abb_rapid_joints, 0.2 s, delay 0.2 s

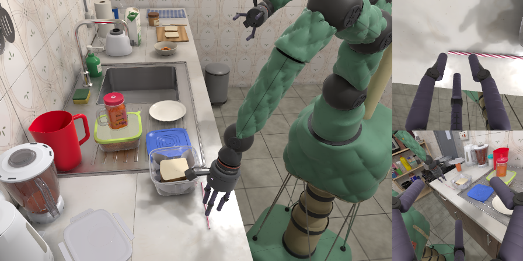R joints 10 23 21 88 60 87 31, 507 -50 375, -13 99 -7, 94 15 29, 102. L joints 66 -9 45 105 123 -9 62, 201 577 74, 10 26 -96, 96 -26 3, 40. Torso joints 303. Camera -91 1031 773, 48 -62 -62, -78 -63 2
T_ROB_R: MoveAbsJ [10.0,23.4,20.8,87.8,60.5,86.6,30.5], vmax, fine, tool0;
T_ROB_R: g_MoveTo 101.9;
T_ROB_L: MoveAbsJ [66.4,-9.4,44.8,105.1,122.6,-9.0,62.1], vmax, fine, tool0;
T_ROB_L: g_MoveTo 39.5;
Set_torso [302.5];

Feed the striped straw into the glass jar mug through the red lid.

T_ROB_R: MoveAbsJ [9.9,23.3,20.8,87.9,60.5,86.7,30.7], vmax, fine, tool0;
T_ROB_R: g_MoveTo 102.0;
T_ROB_L: MoveAbsJ [67.1,16.0,17.1,108.9,154.5,-17.8,30.6], vmax, fine, tool0;
Set_torso [301.5];
